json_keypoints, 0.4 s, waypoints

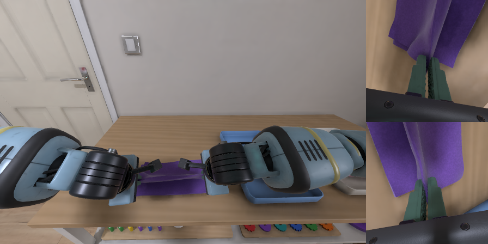R 507 -76 810, 49 7 -87, 87 9 49, 5. L 484 151 814, 50 3 -87, -86 -9 -50, 6. Base. Head 0 32. Camera 245 0 1190, 85 0 -53, 0 -100 0
{"right": {"points": [448.6, -85.3, 914.9, 496.3, -77.6, 804.3, 517.9, -75.4, 816.6]}, "left": {"points": [424.6, 147.5, 918.0, 472.9, 149.7, 807.4, 495.2, 152.1, 820.2]}, "base": [0.0, 0.0, 0.000], "head": [0.000, 0.559]}

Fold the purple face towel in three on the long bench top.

{"right": {"points": [438.2, -84.1, 911.9, 489.0, -77.1, 803.0, 506.2, -75.2, 813.0]}, "left": {"points": [415.6, 147.4, 915.8, 463.2, 150.0, 804.8, 486.8, 152.5, 818.4]}, "base": [0.0, -0.2, 0.000]}
